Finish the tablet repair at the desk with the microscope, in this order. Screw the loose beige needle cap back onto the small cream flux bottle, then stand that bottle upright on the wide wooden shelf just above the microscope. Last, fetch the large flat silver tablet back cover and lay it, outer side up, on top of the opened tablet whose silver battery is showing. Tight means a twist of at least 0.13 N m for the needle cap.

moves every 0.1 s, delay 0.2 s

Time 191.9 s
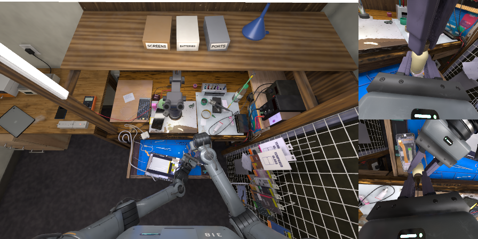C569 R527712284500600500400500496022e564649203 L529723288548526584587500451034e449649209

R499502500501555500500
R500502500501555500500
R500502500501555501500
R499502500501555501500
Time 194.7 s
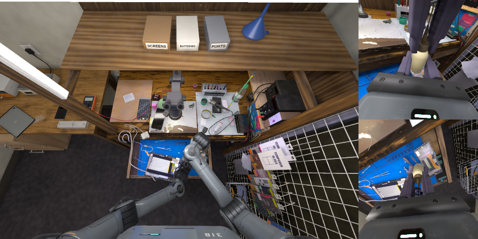C569 R528713285500600501595500469022e555649212 L529723288549526583586500450034e449649209

R498502499499504501500
hold
R499501498
hold
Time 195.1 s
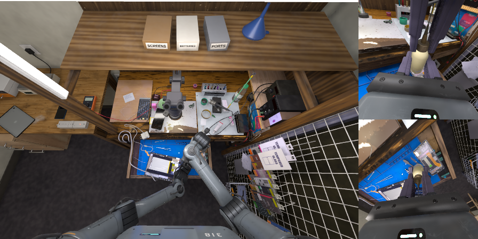C569 R528713285500600500593500462022e555649212 L529723288548526583587500450034e449649209

hold
hold
R498502498500501500528
hold
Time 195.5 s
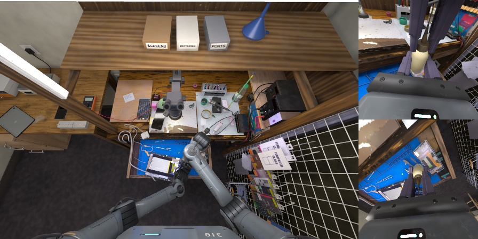C569 R528713285500600500593500462022e555649212 L529723288548526583587500450034e449649209

hold
R499502498499501501500
hold
R499500500
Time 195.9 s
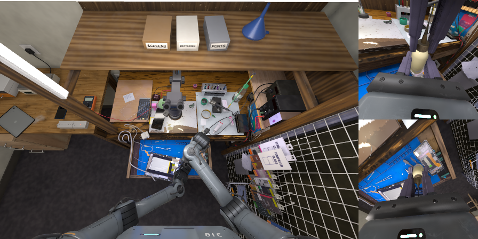C569 R528713284500600500592500462037e555649212 L530722288548526584587500450034e449649209

hold
hold
R500494501500499500500
R500484501500496500500e531500510
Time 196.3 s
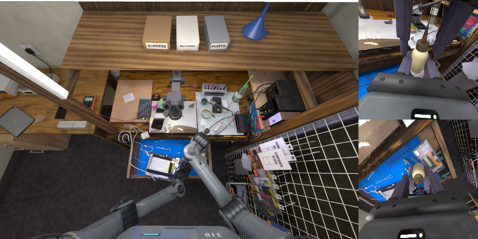C569 R527713284500600500592500462050e554649212 L530722288548526584587500451034e449649209

R501471502500493500500e548498516
R501460500500489500500e556492532
R501463498498486500500e546488536 L495500502
R503475497494485500500e525491522 L485499504
